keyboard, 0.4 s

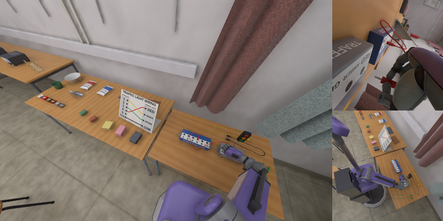R 467 832 372, 8 37 93, -100 -2 9, 0, tips 18 36 104, 19 58 104, 7 33 73, -8 29 66, -17 31 59. Base. Head 23 49. Camera 927, 0 75 66, 100 0 0

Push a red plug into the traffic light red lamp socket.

> d2 f1 s1
